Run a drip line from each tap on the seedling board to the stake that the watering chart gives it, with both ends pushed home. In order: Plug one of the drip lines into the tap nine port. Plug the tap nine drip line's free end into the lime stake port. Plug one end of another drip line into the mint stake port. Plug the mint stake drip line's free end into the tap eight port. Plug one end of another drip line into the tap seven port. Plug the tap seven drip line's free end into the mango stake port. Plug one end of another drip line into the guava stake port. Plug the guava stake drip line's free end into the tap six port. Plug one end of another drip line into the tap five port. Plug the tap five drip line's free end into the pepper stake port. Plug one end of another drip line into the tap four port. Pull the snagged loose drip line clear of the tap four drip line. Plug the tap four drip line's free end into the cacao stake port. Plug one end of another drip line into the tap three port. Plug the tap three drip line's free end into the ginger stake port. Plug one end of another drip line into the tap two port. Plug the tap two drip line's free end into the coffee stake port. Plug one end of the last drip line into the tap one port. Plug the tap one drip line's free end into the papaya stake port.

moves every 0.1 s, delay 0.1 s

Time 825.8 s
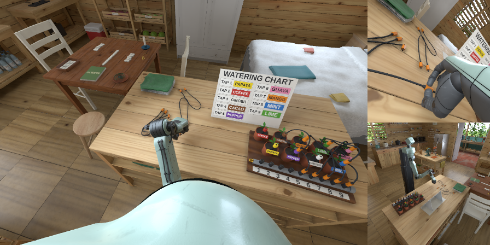C553 R494676362513599499545495589000t523542629i526568631m508554576r486552568e495665263

R536497488499498499500
R537498489500498499500
R538500491500499498500
R538500493499500498500
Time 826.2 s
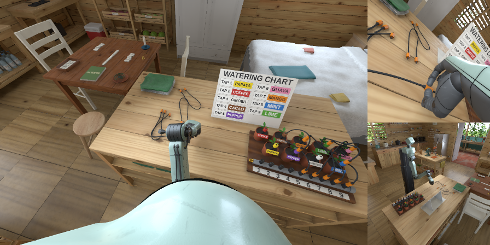C553 R510675357514599499541496591000t523542629i526568631m508554576r486552568e499667256

R537501493499500498500
R536501493499499498500
R536501493499499498500
R537500492500500497500
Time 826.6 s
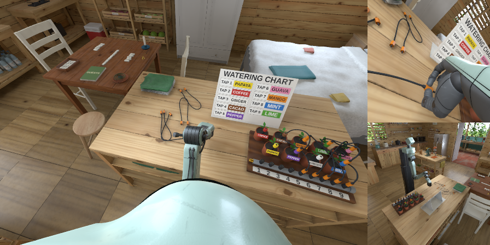C553 R527675353516599497540496591000t523542629i526568631m508554576r486552568e501667253

R538501492500500497500
R537502492499500498500
R537503493499500498500
R537503494499500497500
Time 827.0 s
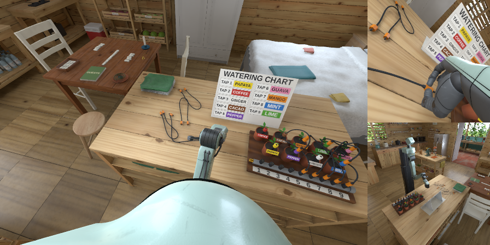C553 R544676350518598496540496592000t523542629i526568631m508554576r486552568e503667253

R537503494499500497500
R537504494499499498500
R536507495498499499500
R536509495498499499500
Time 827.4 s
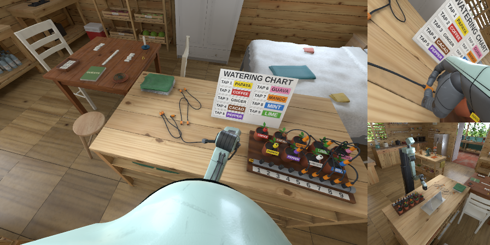C553 R561677347521598495538496592000t523542629i526568631m508554576r486552568e506667254

R537510496498498498500
R535511497498498498500
R529510497
R522507496499499500500
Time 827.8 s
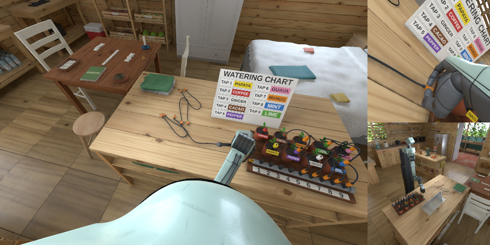C553 R577682345523597492536499593000t523542629i526568631m508554576r486552568e511666258

R516505497
R511502499499499499500
R505501499t503514493
R501500500t502510495i501488492m500501499r500501499
